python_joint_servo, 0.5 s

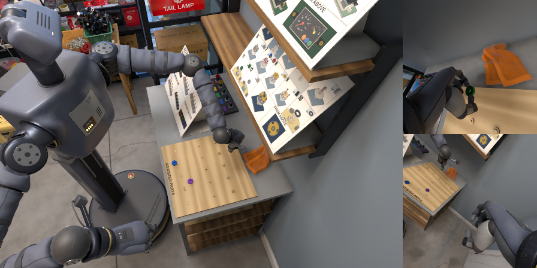R joints 37 77 -20 122 92 -73 -2, 441 -301 351, 0 0 -100, 76 65 0, 11, tips 17 28 107, 17 66 108, 6 43 74, -10 40 66, -21 39 60. L joints 80 28 -116 74 55 -78 128, 609 265 69, 0 0 -100, -41 -91 0, 11, tips 17 -29 106, 18 -65 108, 6 -44 64, -10 -41 58, -21 -41 52. Torso joints 789. Base. Camera 661 -401 1082, -19 55 -81, 95 31 -1
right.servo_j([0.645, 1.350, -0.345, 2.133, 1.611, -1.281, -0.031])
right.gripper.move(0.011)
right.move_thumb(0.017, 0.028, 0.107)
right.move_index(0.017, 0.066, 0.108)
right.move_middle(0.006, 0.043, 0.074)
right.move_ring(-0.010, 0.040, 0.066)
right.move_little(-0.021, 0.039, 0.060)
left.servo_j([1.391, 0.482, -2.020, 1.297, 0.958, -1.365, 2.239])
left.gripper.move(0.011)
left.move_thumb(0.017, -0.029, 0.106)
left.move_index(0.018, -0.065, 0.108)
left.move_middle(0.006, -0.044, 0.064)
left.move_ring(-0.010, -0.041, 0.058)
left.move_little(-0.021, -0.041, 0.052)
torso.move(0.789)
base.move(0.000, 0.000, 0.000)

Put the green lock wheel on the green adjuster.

right.servo_j([0.646, 1.351, -0.344, 2.134, 1.612, -1.282, -0.030])
right.gripper.move(0.012)
right.move_middle(0.006, 0.043, 0.073)
right.move_little(-0.021, 0.039, 0.059)
left.servo_j([1.399, 0.709, -2.031, 1.243, 0.984, -1.265, 2.146])
left.gripper.move(0.000)
left.move_thumb(0.017, -0.031, 0.105)
left.move_index(0.019, -0.060, 0.106)
left.move_middle(0.006, -0.045, 0.062)
left.move_ring(-0.011, -0.042, 0.056)
